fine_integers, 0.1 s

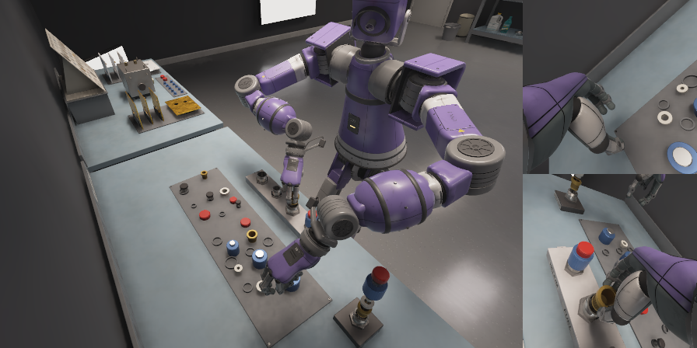R 351 53 103, -1 0 -100, 76 65 -1, 33, tips 15 22 124, 24 69 125, 6 70 125, -10 42 56. L 591 310 162, 0 0 -100, -98 18 0, 50, tips 14 -14 125, 24 -79 126, 6 -79 125, -10 -40 66. Base. Camera 814 573 789, -41 -64 -65, -83 55 -2
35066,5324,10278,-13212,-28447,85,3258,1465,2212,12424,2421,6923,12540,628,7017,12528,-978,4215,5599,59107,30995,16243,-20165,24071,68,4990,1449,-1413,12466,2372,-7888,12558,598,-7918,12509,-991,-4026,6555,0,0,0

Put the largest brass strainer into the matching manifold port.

35077,5315,9979,-13248,-28524,118,1760,1606,3803,12053,2286,6028,12280,606,6305,12232,-973,4134,5647,59104,30997,16254,-20165,24069,67,4995,1453,-1414,12467,2460,-7846,12555,594,-7969,12502,-996,-4064,6506,-7,-1,0
